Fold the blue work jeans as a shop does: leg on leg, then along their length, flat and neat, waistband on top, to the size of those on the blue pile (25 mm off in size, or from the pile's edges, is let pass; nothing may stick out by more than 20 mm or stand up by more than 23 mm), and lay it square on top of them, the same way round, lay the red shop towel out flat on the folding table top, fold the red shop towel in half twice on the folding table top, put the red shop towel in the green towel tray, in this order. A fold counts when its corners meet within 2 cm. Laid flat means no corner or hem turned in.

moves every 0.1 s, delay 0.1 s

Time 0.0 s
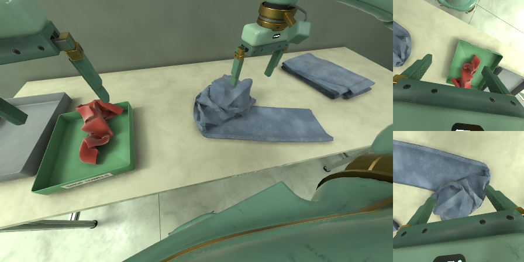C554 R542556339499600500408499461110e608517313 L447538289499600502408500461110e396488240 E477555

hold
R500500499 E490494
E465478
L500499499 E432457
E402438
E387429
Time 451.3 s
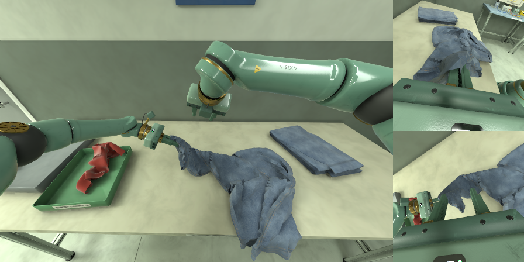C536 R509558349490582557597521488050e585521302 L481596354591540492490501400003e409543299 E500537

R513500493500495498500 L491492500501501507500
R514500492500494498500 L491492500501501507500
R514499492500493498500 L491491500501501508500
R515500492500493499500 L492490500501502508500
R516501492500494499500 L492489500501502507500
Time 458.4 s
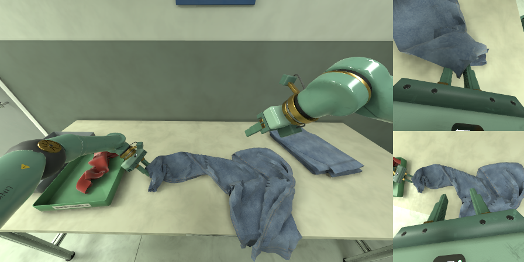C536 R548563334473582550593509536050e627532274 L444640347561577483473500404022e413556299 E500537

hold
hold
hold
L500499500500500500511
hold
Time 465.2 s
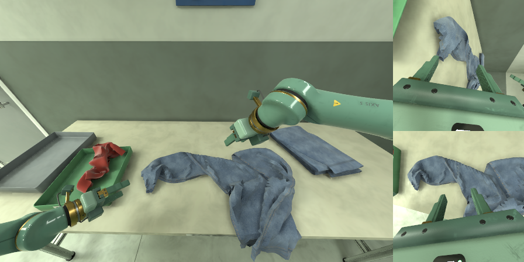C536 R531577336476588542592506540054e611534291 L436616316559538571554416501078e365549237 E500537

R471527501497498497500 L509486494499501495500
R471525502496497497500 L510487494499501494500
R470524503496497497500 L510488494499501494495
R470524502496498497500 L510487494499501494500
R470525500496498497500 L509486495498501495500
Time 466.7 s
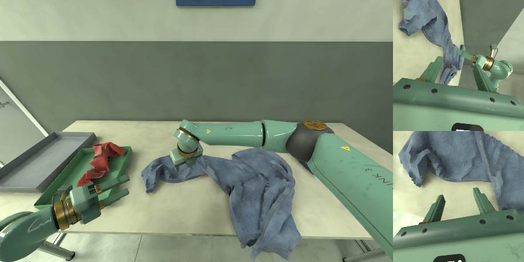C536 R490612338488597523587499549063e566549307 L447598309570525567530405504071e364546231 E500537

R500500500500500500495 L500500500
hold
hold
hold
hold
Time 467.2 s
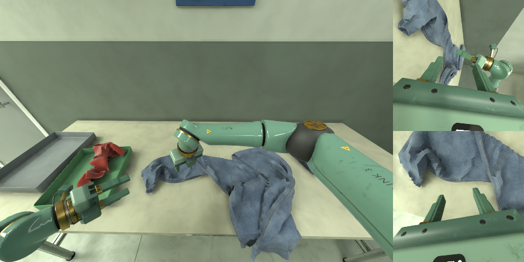C536 R490612338488597523587499549061e565549307 L447598310570525567530405505066e364546231 E500537

hold
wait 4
B500503500
B501512499
B503523498
B504534498
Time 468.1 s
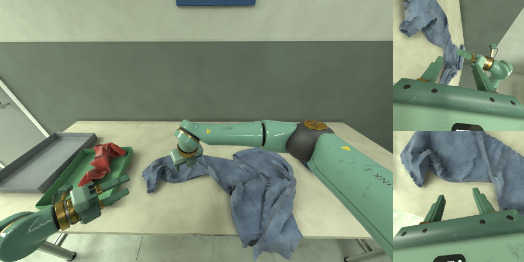C536 R490612339488597523587499549061e565549308 L447598310569526567530405505066e363546231 E500537

B505542498
B506546497
B506547497
B505542497
B504535498
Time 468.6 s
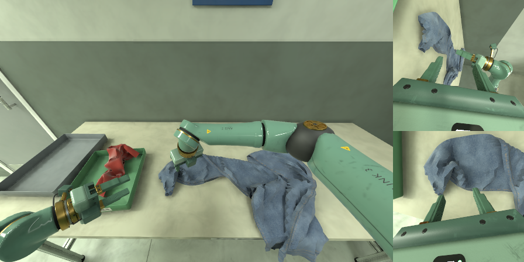C536 R490612338488597523587499549061e566549307 L447598310570525567530405505066e365546231 E500537

R502499500 B502525498
B501512499
hold
hold
hold
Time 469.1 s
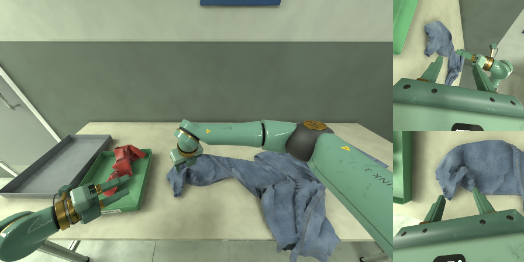C536 R490612339488597523587499549061e565549307 L447598310570525567530405505066e364546231 E500537

hold
hold
hold
R497508492499504500504
R491516485497509499500
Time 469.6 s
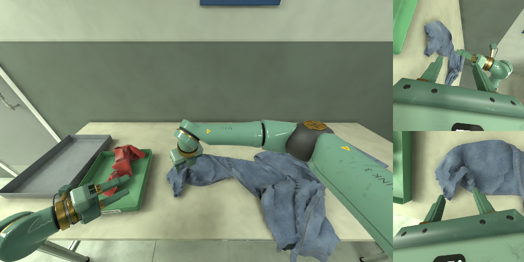C536 R489613338488597522588500547065e564549307 L447598310570525567530405505066e364546231 E500537

R487520482497510499500
R487520485497510499500
R490521487497511499500
R491521489497511499500
R493522490497510499500
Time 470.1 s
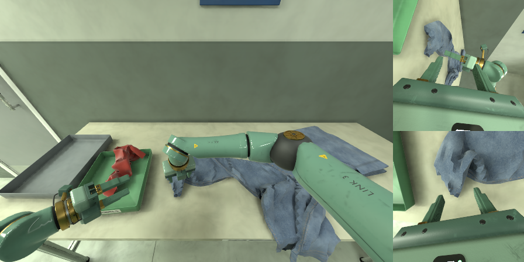C536 R483625330495598518596500529065e556557306 L447598310570525567530405505066e364546231 E500537

R495522491497510499504
R497522495497509499500
R498522498497508499500
R499523499
R500523500500501500504
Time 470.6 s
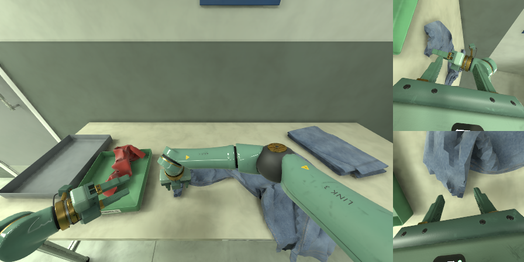C536 R482637328499599513599499515069e550564303 L447598310570525567530405505066e364546231 E500537

R500524500501500501497
R500522500
R501514500500500500500
hold
R500500500
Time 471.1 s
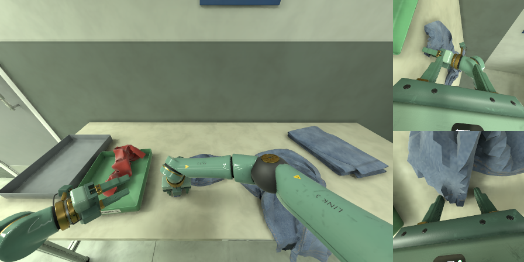C536 R482646328499599513599499515066e549570301 L447598310570525567530405505066e364546231 E500537

R500499500500500500489
hold
hold
R500500500501500500489
hold
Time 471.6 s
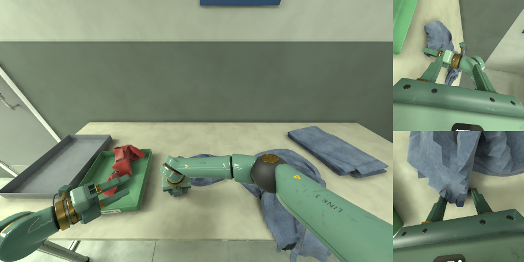C536 R482646328499599514599499515044e549570301 L447598310570525567530405505066e364546231 E500537

R500500499500500500500
R500499499
R500499500500500500489
hold
hold
hold
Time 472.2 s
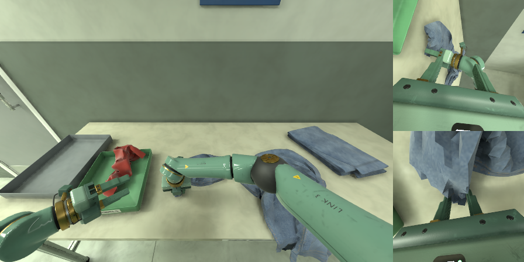C536 R482646328499599514599499515033e548570301 L447598310570525567530405505066e364546231 E500537

R500500499500500500490
hold
R500500499500500500497
hold
R501499500500500500490
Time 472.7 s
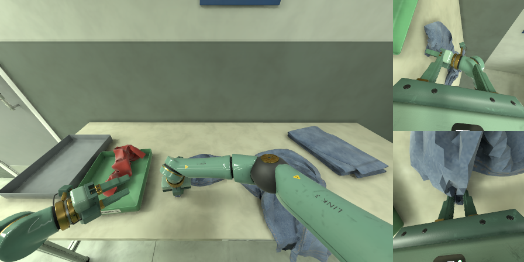C536 R482646328499599514599499515020e548570301 L447598310570525567530405505066e364546231 E500537

hold
hold
hold
R500500500500500500496
hold
hold
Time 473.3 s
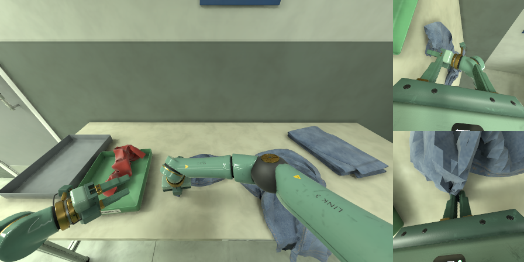C536 R482646328499599514599499515007e549570301 L447598310570525567530405505066e364546231 E500537

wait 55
R501487500
R502473500
R503467500
R503467499
R504467499
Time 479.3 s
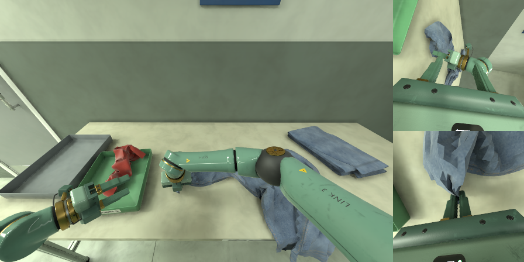C536 R483635328499599514599499515006e552562304 L447598310570525567530405505066e364546231 E500537

R506466501501500500500
R508466502502500500500
R509466503503500500500
R508466502504500501500
R508467502504500501500
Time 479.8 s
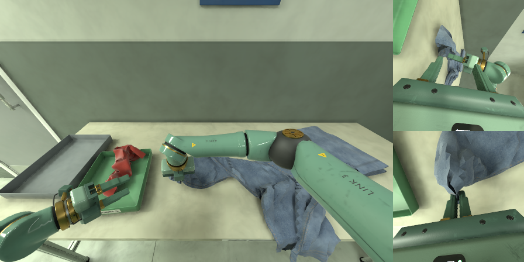C536 R486617329498598518599499515007e558551307 L447598310570525567530405505066e364546231 E500537

R509467503504500500500
R511468504504500500500
R511468504504500500500
R511468504504500501500
R512468505504500501500
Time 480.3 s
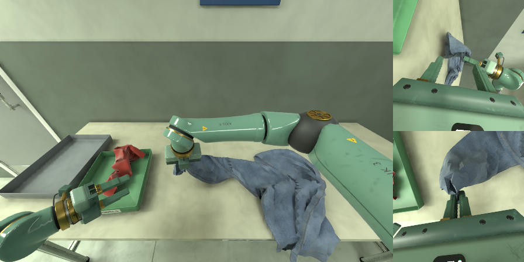C536 R491600331497597525599499515007e566539308 L447598310570525567530405505066e364546231 E500537

R513467506504500500500
R513468506504500500500
R513471506504500500500
R515471507505500500500
R517469508505500501500e516485495
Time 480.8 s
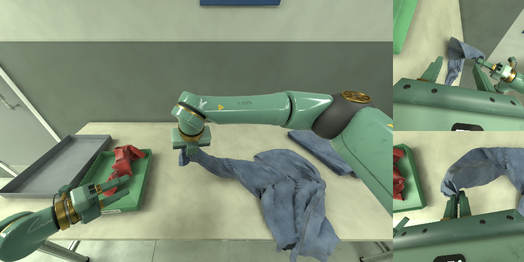C536 R498584334496594533599499515007e573529306 L447598310570525567530405505066e364546231 E500537

R516468509504500501500
R516469509504500500500
R516468510504500500500
R515471510504500500500
R510482506
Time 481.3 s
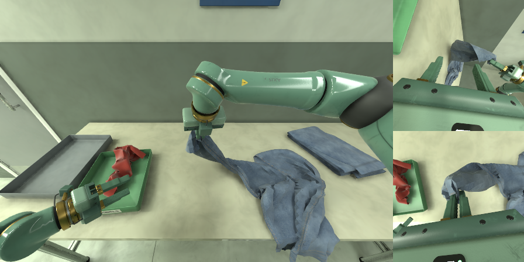C536 R507568339494592540599500515007e581522303 L447598310570525567530405505066e364546231 E500537

R504492502
R500498500501500500500
hold
hold
hold
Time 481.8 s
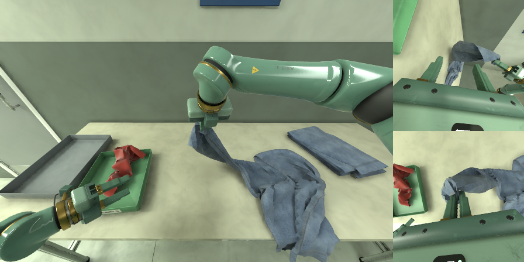C536 R509565341494591542599499515007e582521302 L447598310570525567530405505066e364546231 E500537

hold
hold
hold
hold
hold
hold
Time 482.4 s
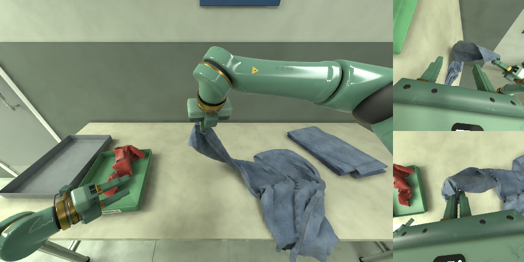C536 R508565341494591542599499515007e582521302 L447598310570525567530405505066e364546231 E500537

hold
hold
R501498499497501505500
R501497499493502511500
R501497499491502513500
R500496498491502513500
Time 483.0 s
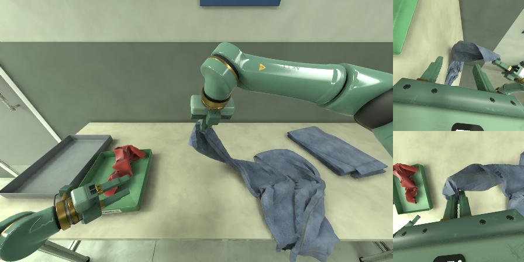C536 R509564340484593534598513512007e586525302 L447598310570525567530405505066e364546231 E500537

R500495498491502513500
R500496498491502513500
R501496499491502513500
R501496499491502513500
R500495499492502513500
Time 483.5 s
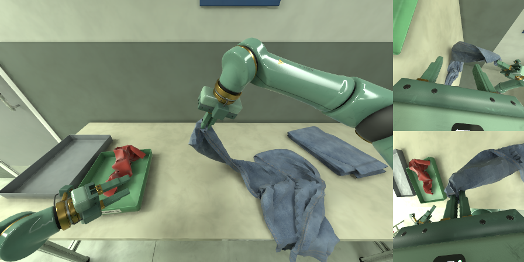C536 R509562340463591519593537504006e592533302 L447598310570525567530405505066e364546231 E500537

R499496498492502513500
R500496499491502513500
R500496499491502513500
R501495499491502514500
R500494499491502514500
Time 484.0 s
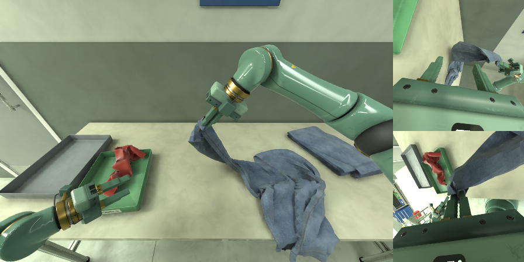C536 R509560340443582507581558493006e597542300 L447598310570525567530405505066e364546231 E500537

R500494500491502513500
R500495500491502512500
R500495499490503510500
R501495499488504508500
R501496499487505506500
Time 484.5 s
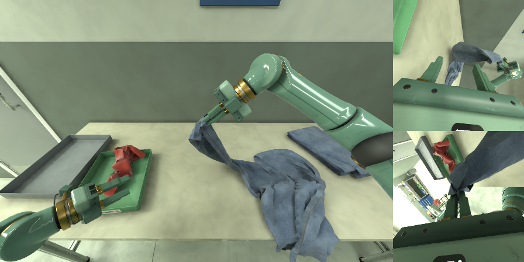C536 R509558340428569496568569476006e599549299 L447598310570525567530405505066e364546231 E500537

R501496499486505506500
R501496499486505506500
R501497499486505505500
R501495499486505505500
R501495500486505506490
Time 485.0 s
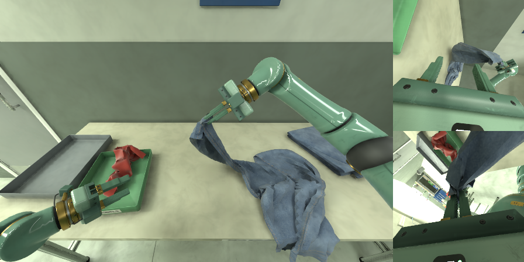C536 R510556340421560486558566452006e598552299 L447598310570525567530405505066e364546231 E500537

R501495500486505506500
R501494500486505506500
R501495500486506505500
R501495500486506505500e499512499
R501495499486505506500
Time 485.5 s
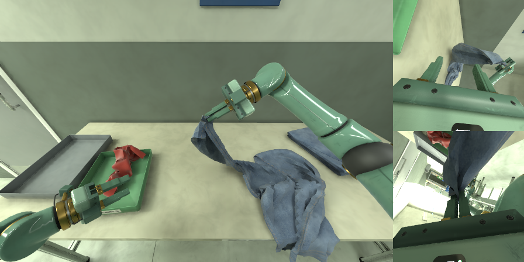C536 R511553340414547481546556431005e598557298 L447598310570525567530405505066e364546231 E500537

R501496499486505506500
R501495500486505506500
R501495500486505506500
R501495500486505506500
R502495501486505505500
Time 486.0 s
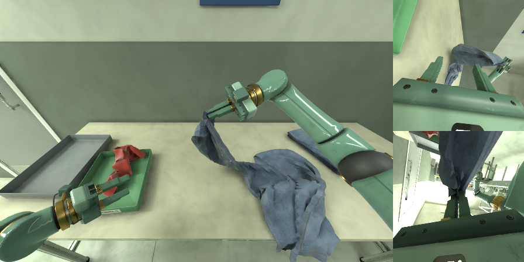C536 R511551340408533478534540415005e598562297 L447598310570525567530405505066e364546231 E500537

R502496501486505505500
R501496501486505506500
R501496501486505506500
R501496501488505505500
R501498500492504503500
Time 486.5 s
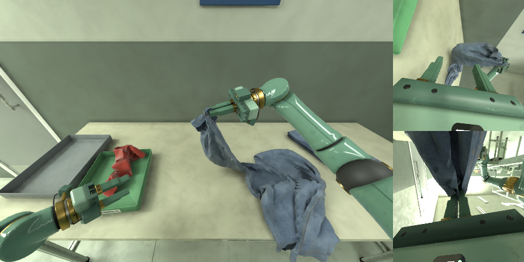C536 R512549341404519481523519405005e599567294 L447598310570525567530405505066e364546231 E500537

hold
hold
hold
hold
hold
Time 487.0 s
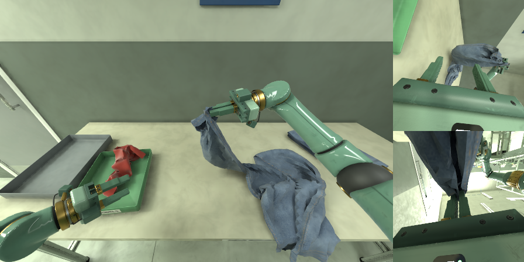C536 R512549341403517482521517404005e599568294 L447598310570525567530405505066e364546231 E500537

R499499499
hold
hold
hold
hold
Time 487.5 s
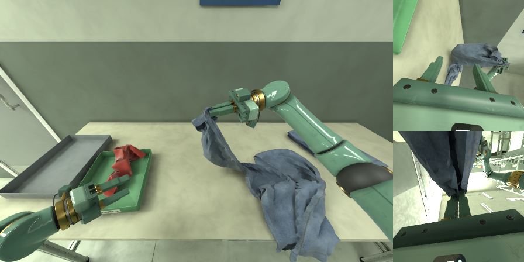C536 R512549341403518482521517404005e599568294 L447598310570525567530405505066e364546231 E500537

hold
hold
hold
L512492507501502496500
L523484515502504493500
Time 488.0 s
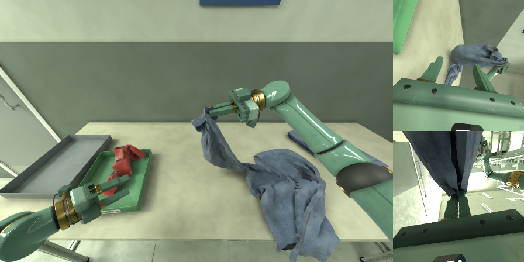C536 R512549341403518482521517404005e599568294 L449597311571523567528404504066e364547233 E500537

L528482519503505492500
L528482518503505492500
L527482517503504491500
L527481517503504491500
L527480518502505491500
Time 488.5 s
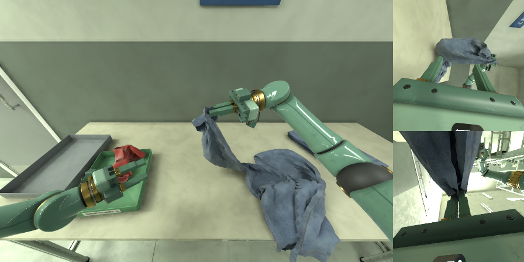C536 R512549341403518482521517404005e599568294 L463587321579508561513401497066e368553248 E500537

L526479518502505492500
L526480518503504492500
L526481518503504491500
L526482517503505491500e516505530
L526482516503505492500
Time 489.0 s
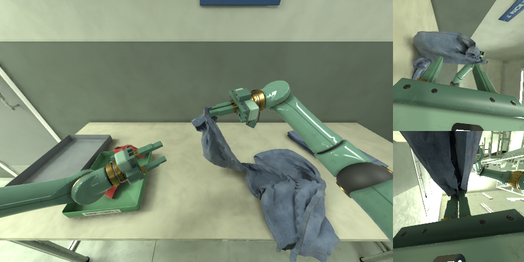C536 R512549341403518482521517404005e599568294 L476577331584493553497400492066e374557264 E500537

L526481516503504492500
L526482516502504491500
L525481515502504491500
L523482513502504492500
L514488508502503495500
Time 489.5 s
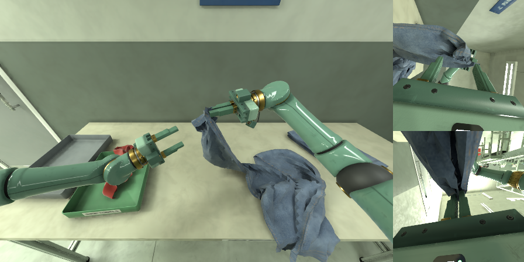C536 R512549341403518482521517404005e599568294 L490568339586477546480403488066e385560277 E500537

L505496502
hold
hold
hold
hold
hold
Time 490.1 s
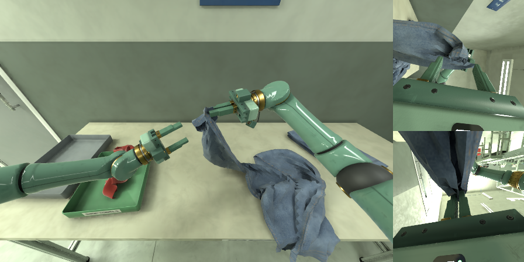C536 R512549341403518482521517404005e599568294 L491567340586475544479403488066e386560279 E500537

hold
hold
hold
L508498504
L516496508
L520494510
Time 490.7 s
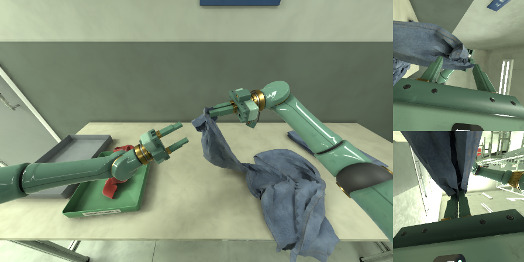C536 R512549341403518482521517404005e599568294 L493566341586475544479403488066e388561281 E500537

L520493509500499500500
L519494509
L519495508e515500513
L519495509
L518494508
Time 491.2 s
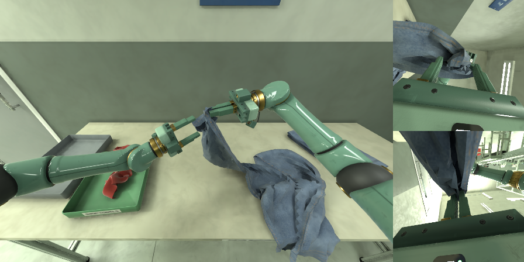C536 R512549341403518482521517404005e599568294 L504563347586475545479403488066e397562288 E500537

L511495505
hold
hold
L499500500500500501483
L500500500
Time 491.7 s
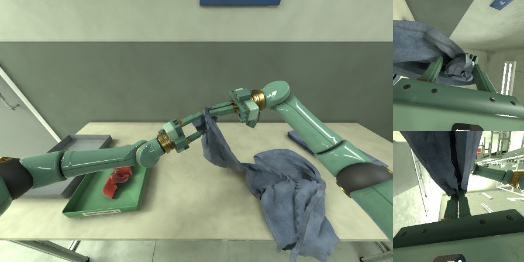C536 R512549341403518482521517404005e599568294 L508562349586476545479403488066e399562290 E500537

hold
hold
L500499499500500500490
L500499499500500500490
L500499499500500500493
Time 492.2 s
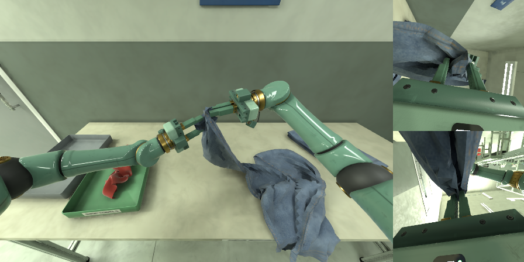C536 R512549341403518482521517404005e599568294 L508562349586476545480403488039e399562290 E500537

hold
hold
hold
L500500499500500500490
L500500499500500500490
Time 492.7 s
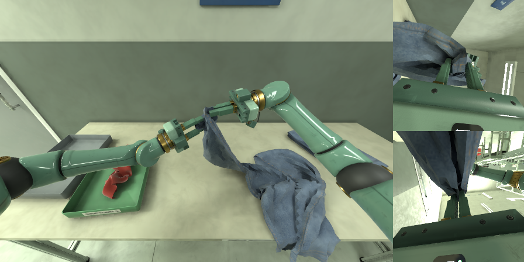C536 R512549341403518482521517404005e599568294 L508562349586476545480403488022e399562290 E500537

L500500499500500500495
hold
hold
hold
L500499500500500500491
hold
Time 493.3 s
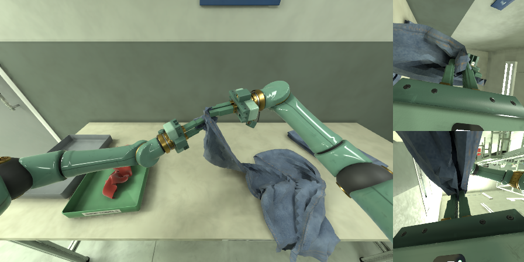C536 R512549341403518482521517404005e599568294 L508562349586476545480403488007e399562290 E500537

hold
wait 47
L500499499500500500495
hold
hold
hold
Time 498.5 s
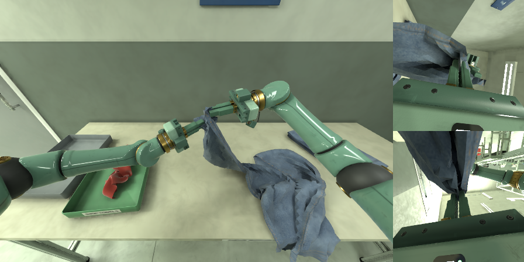C536 R512549341403518482521517404005e599568294 L508562349586476545480403488003e399562290 E500537

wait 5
L494501498
L489502497
L486503496
L487503497
L486504498
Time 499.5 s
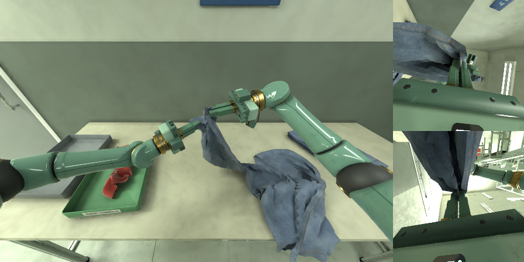C536 R511549341403518482521517404005e599568294 L503563347586476545479403488003e395561288 E500537

L485505499500499500500
L484505499
L485505500
L489505501
hold
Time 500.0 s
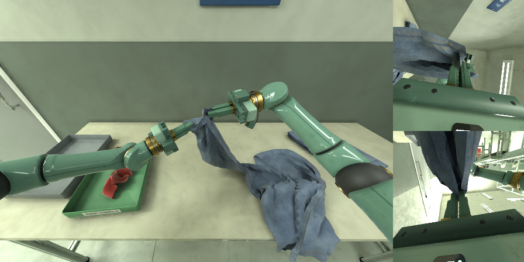C536 R511550341403518482521517404005e598568294 L497563347586475544478403487003e392560285 E500537

hold
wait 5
L499502501
R505495499500500501517 L503500500
L503500500
hold
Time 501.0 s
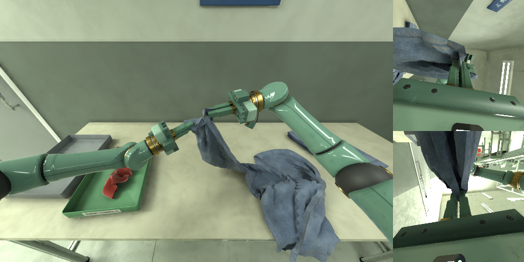C536 R512549341403517482521517404022e599568294 L498564347586476545479403488003e392561285 E500537

hold
R499500499500500500522
hold
hold
hold
